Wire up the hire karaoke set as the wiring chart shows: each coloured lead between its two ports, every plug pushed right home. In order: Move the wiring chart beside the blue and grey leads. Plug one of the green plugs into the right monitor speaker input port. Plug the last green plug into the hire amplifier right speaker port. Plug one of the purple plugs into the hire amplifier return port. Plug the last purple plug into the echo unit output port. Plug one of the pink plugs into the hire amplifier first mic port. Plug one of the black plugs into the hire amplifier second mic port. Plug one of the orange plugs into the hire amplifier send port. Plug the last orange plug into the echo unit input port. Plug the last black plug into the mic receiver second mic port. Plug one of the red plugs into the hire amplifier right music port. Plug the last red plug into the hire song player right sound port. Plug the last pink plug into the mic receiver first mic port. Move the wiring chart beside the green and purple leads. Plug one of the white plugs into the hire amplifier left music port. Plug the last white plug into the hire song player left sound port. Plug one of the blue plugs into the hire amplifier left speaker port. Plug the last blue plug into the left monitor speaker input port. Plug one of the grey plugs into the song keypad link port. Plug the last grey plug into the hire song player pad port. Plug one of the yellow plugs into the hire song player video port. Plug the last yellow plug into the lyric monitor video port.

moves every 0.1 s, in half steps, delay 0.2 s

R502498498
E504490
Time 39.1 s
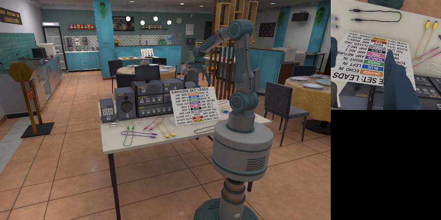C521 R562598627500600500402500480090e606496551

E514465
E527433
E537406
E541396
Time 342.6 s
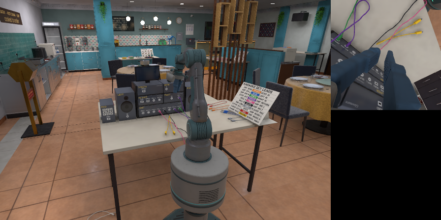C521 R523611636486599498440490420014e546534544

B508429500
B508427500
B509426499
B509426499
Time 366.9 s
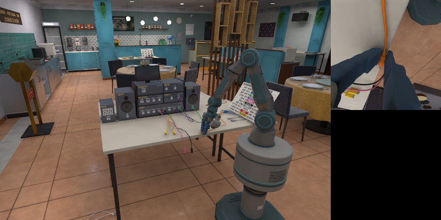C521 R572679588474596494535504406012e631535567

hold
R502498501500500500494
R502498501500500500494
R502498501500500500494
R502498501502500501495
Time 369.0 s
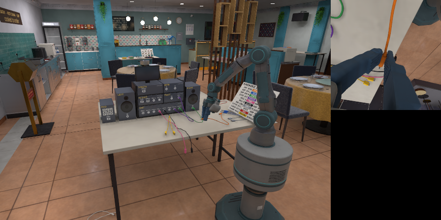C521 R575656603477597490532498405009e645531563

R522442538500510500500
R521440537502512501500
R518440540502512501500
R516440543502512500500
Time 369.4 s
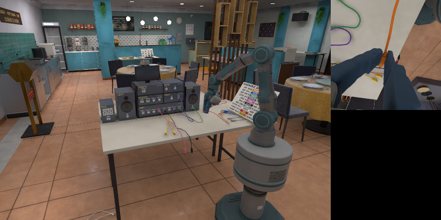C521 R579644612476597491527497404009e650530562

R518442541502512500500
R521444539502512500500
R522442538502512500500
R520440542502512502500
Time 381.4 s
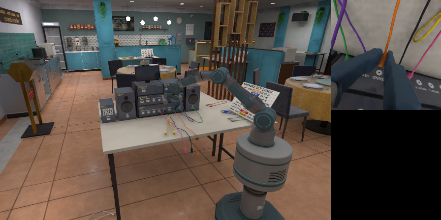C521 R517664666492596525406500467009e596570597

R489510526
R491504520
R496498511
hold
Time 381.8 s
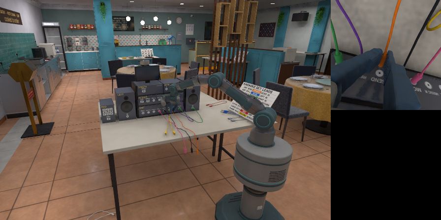C521 R514669673492596525406500467009e592579602

hold
hold
hold
hold
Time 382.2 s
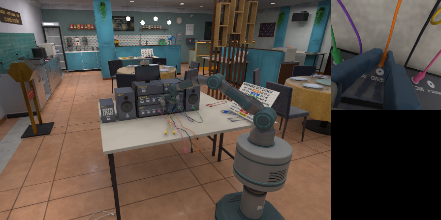C521 R513670675491596526406500467009e592581603

hold
hold
hold
hold
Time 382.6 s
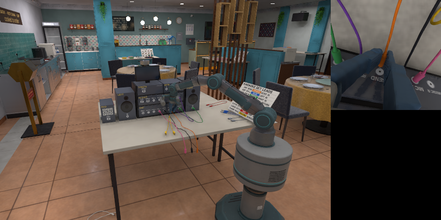C521 R513670675491596526406500467009e592581603

hold
hold
hold
hold
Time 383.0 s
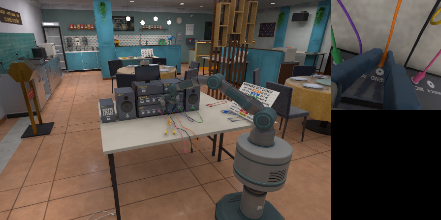C521 R513670675491596526406500467009e592581603

R498494499
R494492500
R495492502500498500500
R498494506
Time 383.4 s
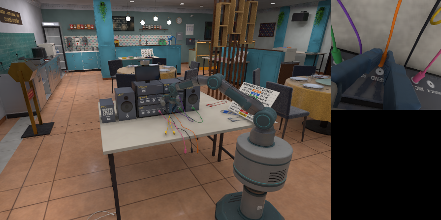C521 R513670675491596526406500467009e592581603

hold
R502498501
hold
hold
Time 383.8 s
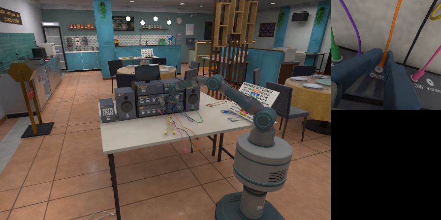C521 R512669676491596526406500466009e591583603

hold
hold
hold
hold
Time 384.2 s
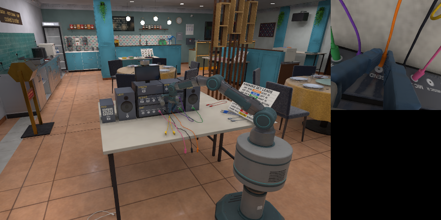C521 R512669676491596526406500466009e591583603

R502496501
R501498503
R501498504
R500498506
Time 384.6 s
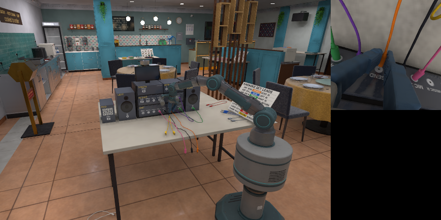C521 R511669676491596526406500466009e591583604

R498496506
R500498506
hold
R502498501
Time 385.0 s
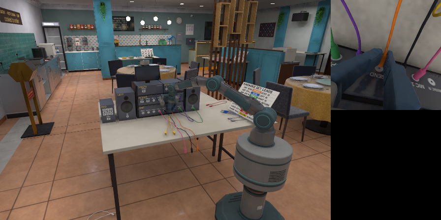C521 R511669677491596526406500467009e590585604

hold
hold
hold
R501498503
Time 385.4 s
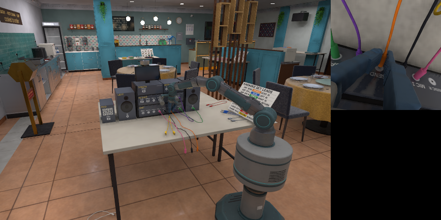C521 R511669678491596526406500467009e590586605

R500498506
R499498508
R500496506
R500496506
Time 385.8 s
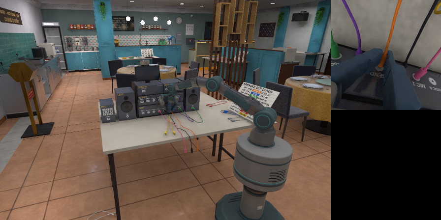C521 R511669678491596526406500467009e590586605

R499494508
R499496510
R498496512
R498496512
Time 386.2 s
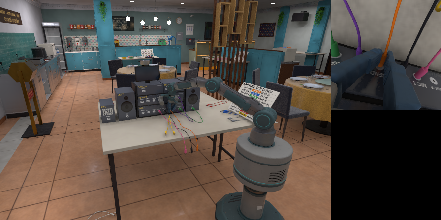C521 R511669679492596525406501467009e590588606

R499496510
hold
hold
hold
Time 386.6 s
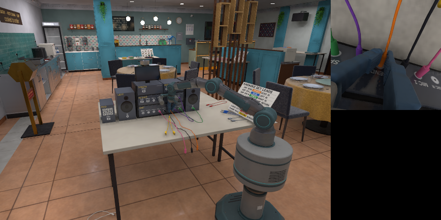C521 R510669680492596525406501467009e589590606

hold
hold
hold
hold
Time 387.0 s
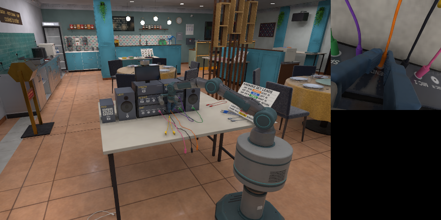C521 R510669680492597525406501467009e589590606

hold
hold
hold
R501496504
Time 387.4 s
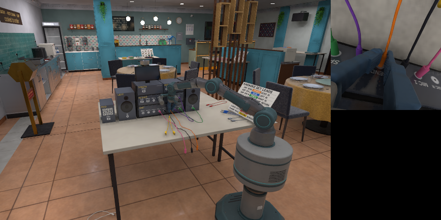C521 R510669680492597525406501467009e589590606

R502496501
R503496499
R503496497
hold
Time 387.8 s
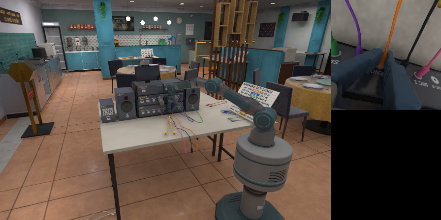C521 R510669680491596525406500467009e589589606

R503496497
hold
hold
R503496497500500500514
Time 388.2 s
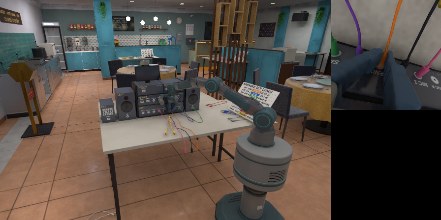C521 R510669680491596526406500466009e590588606

R503496497500500500508
hold
hold
hold
hold
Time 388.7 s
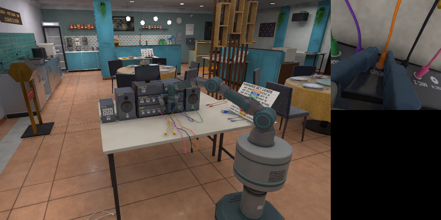C521 R510669679491596525406500466018e590588606

R501494496
R502488494
R504480489
R507472486
R507472486
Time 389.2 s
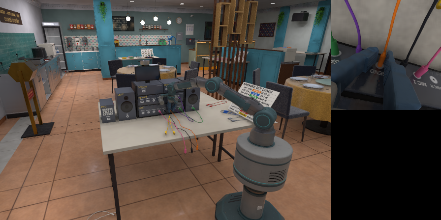C521 R510669679491596525406500466018e590587605

hold
R503494497
hold
hold
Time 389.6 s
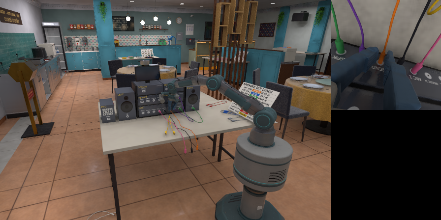C521 R511664677491596526406500466018e591583604

hold
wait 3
R506476489
R508456477
R514436467502498501500
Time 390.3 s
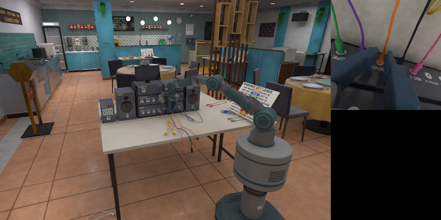C521 R511664677491596525406500466018e591584604

R521430459504496499500
R531426456509490499500
R538430452511486498500
R545436449514482497500
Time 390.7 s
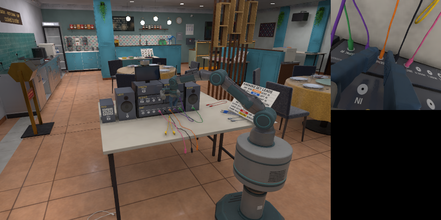C521 R514652670490596528407501464018e595573598

R546442448515480496500
R545450451516478495500
R542460455516478493500
R537474455514476490500
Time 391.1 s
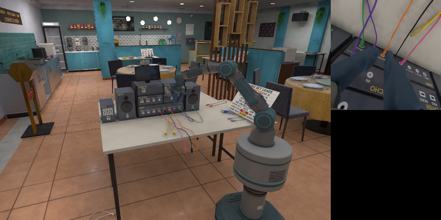C521 R523639660488592536413507452018e606555587

R532484454514474488500
R525490453515474486500
R520494452514474486500
R519498452512472484500
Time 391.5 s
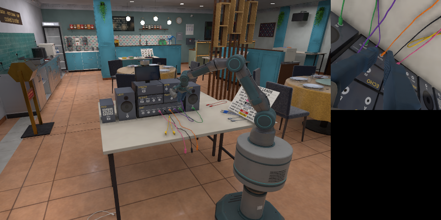C521 R530635651487589544424519438018e615545578

R523498453514472485504
R523498455514474484500
R520498453513474486500
R519498454513472485500
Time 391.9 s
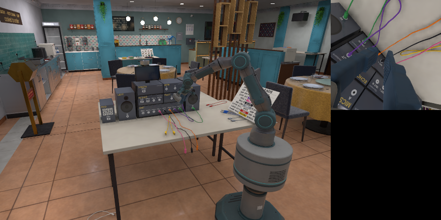C521 R534635641487585551440534427018e620541571

R522496456514472484500
R523496456514474484500
R521498455513474485500
R518500453512472486500
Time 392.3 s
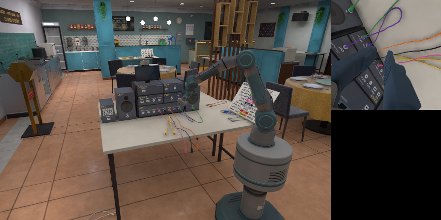C521 R538635632485581557460547421022e625537565

R517500455513472485500
R518500454514474484500
R519500453513474485500
R519504454512474483500
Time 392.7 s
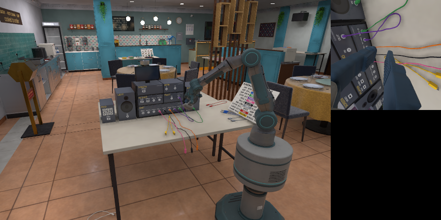C521 R541635622482577561482559421022e629535559

R520508455511474482500
R518514457511474480500
R518518459510476480500
R517520462510478478500
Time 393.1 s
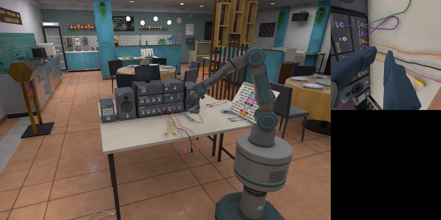C521 R545636613479574564505567426022e633533555

R515520461511478478500
R515520461510476478500
R513518460509476478500
R515518460511476476500
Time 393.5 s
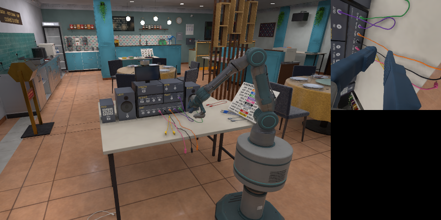C521 R547641605479572567528570434022e633533553

R516520463512478477500
R516520462510478478500
R513518462510476480500
R513520462510476477500
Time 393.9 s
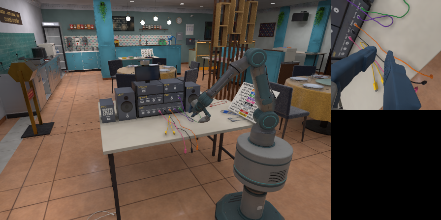C521 R550646597479570569551568447022e631534550

R513522461510476477500
R514524460511478477500
R517522460511478479500
R516520460510476478500
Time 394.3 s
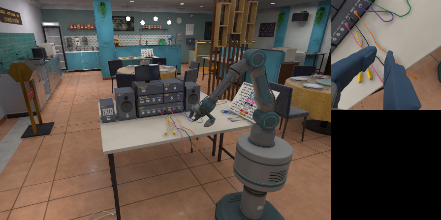C521 R552650589479568570569561462022e629535547

R518520461510476477500
R514520461510476479500
R515520463510478478500
R515524465510478476500
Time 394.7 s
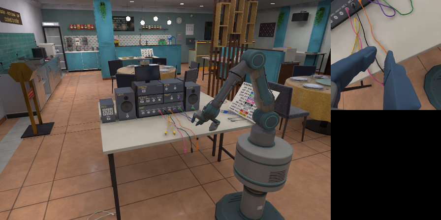C521 R555655580477566572584551480022e626536543

R513528467509476476500
R513534473508476477500
R514540479507478477500
R514544482508478475500
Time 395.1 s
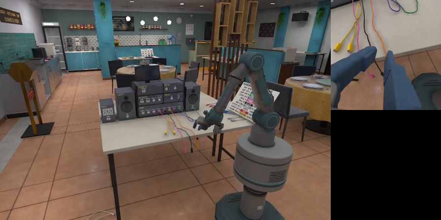C521 R558661573475564572593537499022e622538539

R516546485508478476500
R515550488508478475500
R514550490507480476500
R510550493507482478500
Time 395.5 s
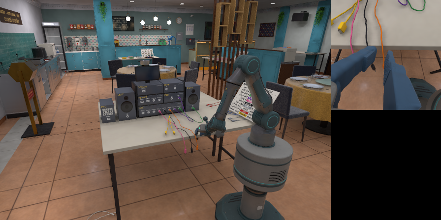C521 R561671570475564573597520516022e615542534

R507548493506484483500
R505542497503488486500
R502532499502492490500
R502516501
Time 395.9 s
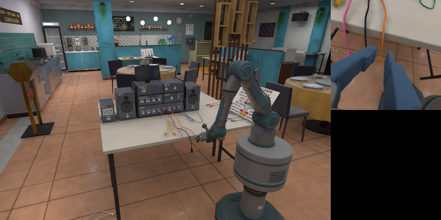C521 R562682568475564573596504529022e605549530

R503504499
hold
hold
hold
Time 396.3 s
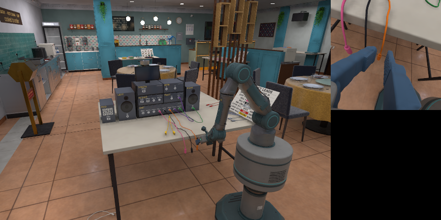C521 R562685568476564573595500531022e601552528

hold
R502498501
R501498503
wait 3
R499506502
R496516505500498500500
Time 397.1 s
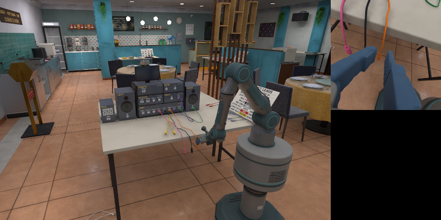C521 R562685568476564573595500531022e601552529

R495526509
R497530509
R496530511
R496530513
